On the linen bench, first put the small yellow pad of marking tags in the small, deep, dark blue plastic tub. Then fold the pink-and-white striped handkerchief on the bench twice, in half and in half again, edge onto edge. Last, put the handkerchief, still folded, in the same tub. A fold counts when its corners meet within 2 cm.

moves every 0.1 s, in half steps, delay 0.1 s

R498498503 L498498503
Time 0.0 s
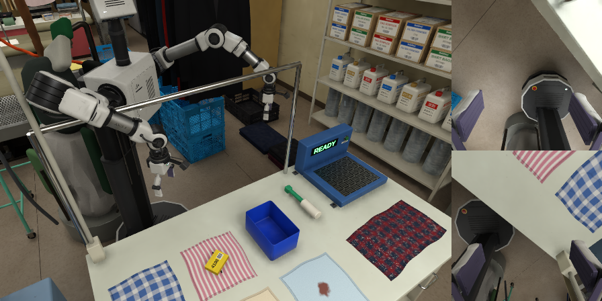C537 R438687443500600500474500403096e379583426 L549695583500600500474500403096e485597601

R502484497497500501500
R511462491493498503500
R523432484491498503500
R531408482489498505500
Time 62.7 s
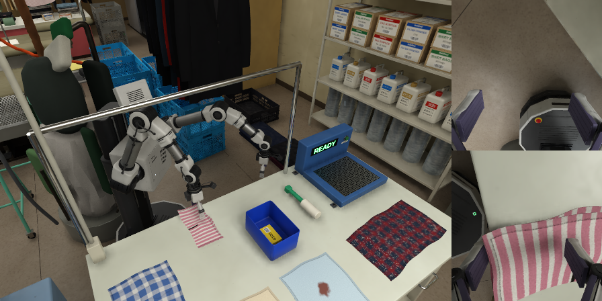C537 R459766481505599490546489412083e410650504 L549795583500600500474500403096e485697601

R487490523502500501500
R487490523
R490494515
hold
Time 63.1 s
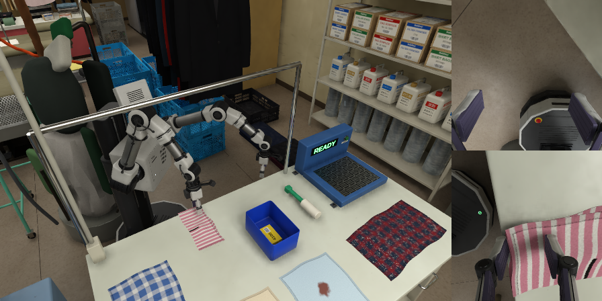C537 R457764484504600492546491412044e408650509 L549795583500600500474500403096e485697601

hold
hold
hold
R503496492504500501524
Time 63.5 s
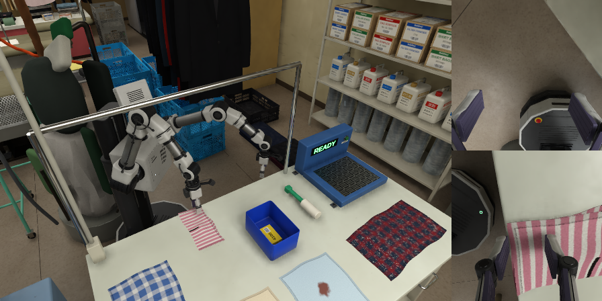C537 R457764485504600492546491412044e407650510 L549795583500600500474500403096e485697601

R506496484508500503540
R507504478509500504540
R506516480507500504524
R505520486503500502500
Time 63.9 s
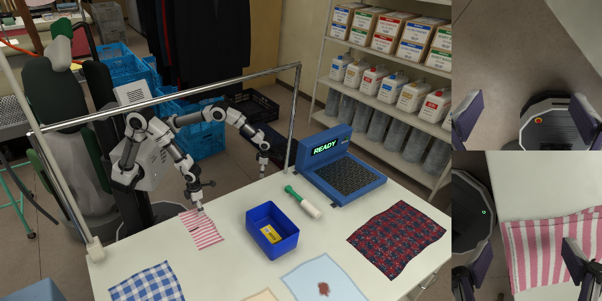C537 R458764482502600496546496411088e408650501 L549795583500600500474500403096e485697601

R502520494502500501500
R498514499
R497512501
R496508507495500497500
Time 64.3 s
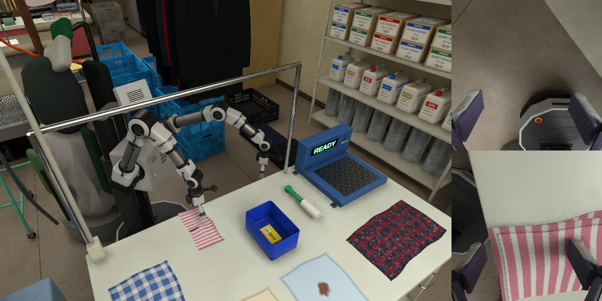C537 R459768481501600499546499411092e411652495 L549795583500600500474500403096e485697601

R495506511491500496500
R492506516487500494497
R490506515484500492496
R490506515484500492500
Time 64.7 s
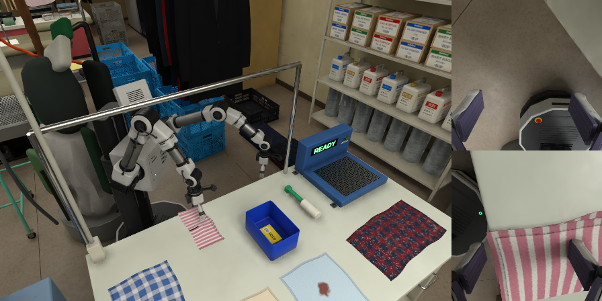C537 R458769482503600493546492411092e412652503 L549795583500600500474500403096e485697601

R492504512486500493500
R496502507492500494500
hold
hold
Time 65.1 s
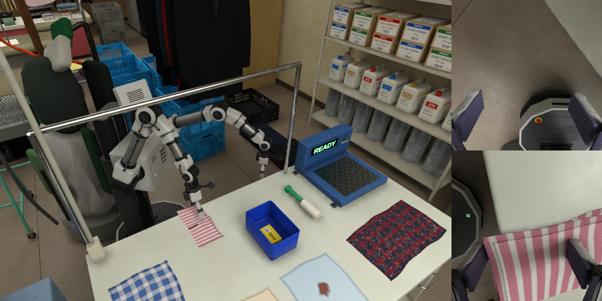C537 R457770484508598483545481413089e412653517 L549795583500600500474500403096e485697601

hold
hold
hold
R498500499500500500497
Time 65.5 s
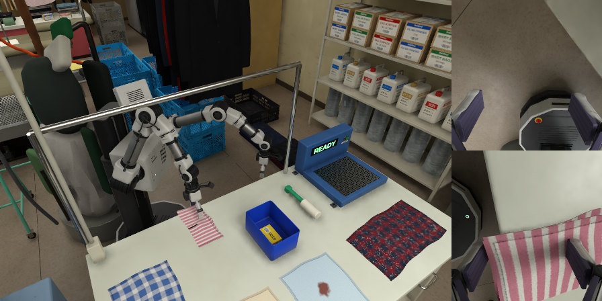C537 R457770484509598483545481413089e412653517 L549795583500600500474500403096e485697601

hold
R499498497502500501492
R501494496503500502491
R501496496511500505500
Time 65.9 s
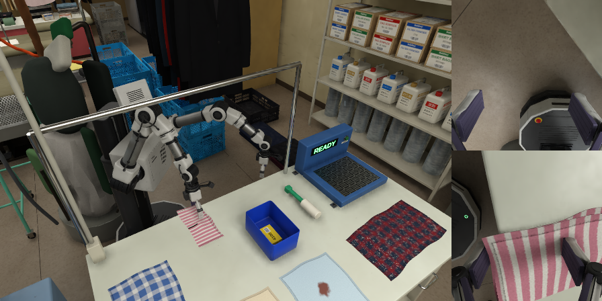C537 R457769484509598482545480413079e412653517 L549795583500600500474500403096e485697601

R499494497519500511500
R499492497525500512497
R499490497527500513490
R502490494526500515500
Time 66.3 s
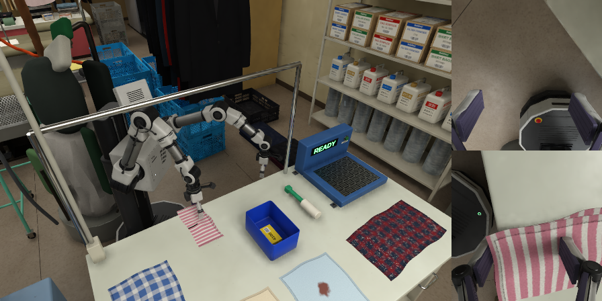C537 R458768483503600495546494411073e411651506 L549795583500600500474500403096e485697601

R501490491526500515494
R502492489524500514500
R501494491519500511492
R502496494
